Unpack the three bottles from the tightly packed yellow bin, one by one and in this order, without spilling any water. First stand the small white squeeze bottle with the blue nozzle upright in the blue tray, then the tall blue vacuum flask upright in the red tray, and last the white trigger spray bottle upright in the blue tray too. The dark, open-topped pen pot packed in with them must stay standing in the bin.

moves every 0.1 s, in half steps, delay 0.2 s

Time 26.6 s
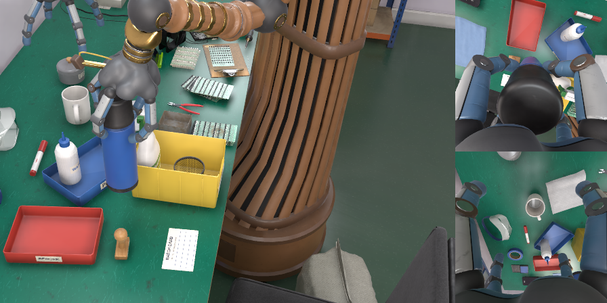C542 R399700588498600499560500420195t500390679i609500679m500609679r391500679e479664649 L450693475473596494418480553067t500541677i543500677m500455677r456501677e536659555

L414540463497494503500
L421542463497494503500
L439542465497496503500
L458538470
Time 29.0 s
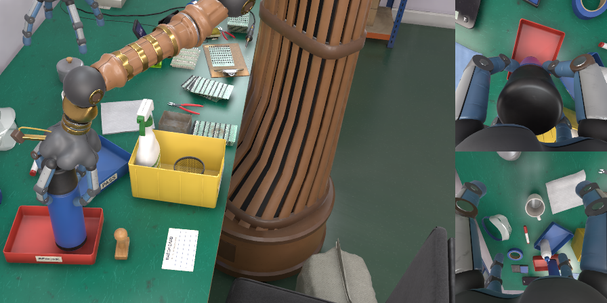C542 R399700588498600499560500420195t500390679i609500679m500609679r391500679e479664649 L421728460473596492415480548067t500541676i543500677m501454677r456501677e515640538

hold
hold
hold
hold
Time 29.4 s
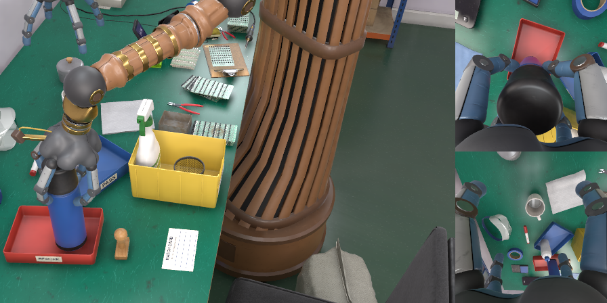C542 R399700588498600499560500420195t500390679i609500679m500609679r391500679e479664649 L421728460473596492415480548067t500541676i543500677m501454677r456501677e515641539

hold
Lt500484493i473497488r530496486
L503496503t500492498i486498496m500516495r515498495
Lt500501500i499500500m500500501r500500501
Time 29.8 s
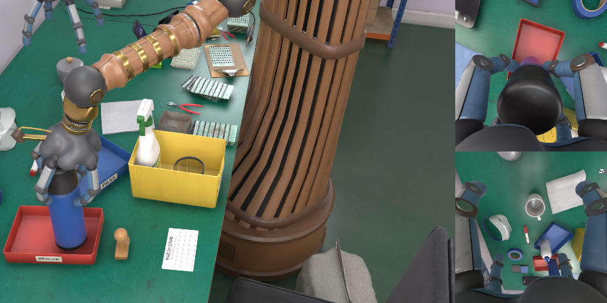C542 R399700588498600499560500420195t500390679i609500679m500609679r391500679e479664649 L421728460473596492415480548067t500541676i543500677m501454677r456501677e515641539

Li501500500m500499500r499500500
L504498502t500501499i501500499m500499499r499500499
Lt500501499i501500499m500499499r498500499
Lt500503500i502500500m500498500r497500500
